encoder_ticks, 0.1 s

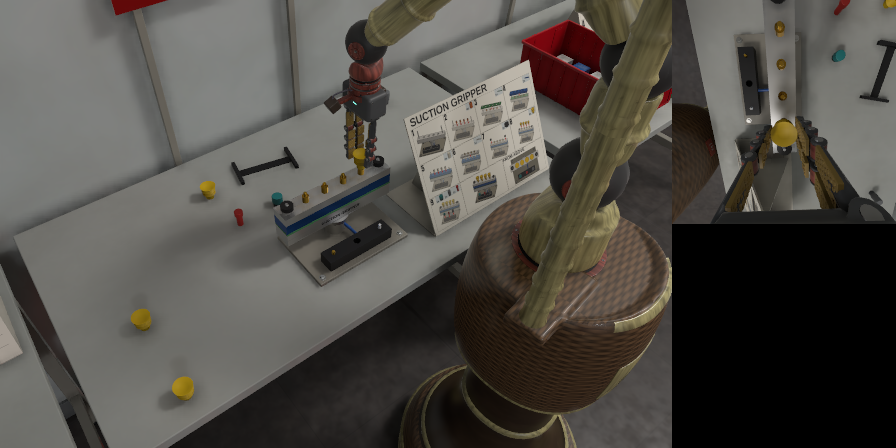R joints -13 -2 34 106 -1 42 111, 483 102 204, 2 -1 -100, 99 -13 2, 37. Torso joints 284. Base. Camera -195 831 1018, 50 -48 -72, -70 -72 -1
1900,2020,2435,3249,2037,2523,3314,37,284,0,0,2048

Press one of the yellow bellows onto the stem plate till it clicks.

1901,2025,2438,3248,2038,2517,3313,24,284,0,0,2048
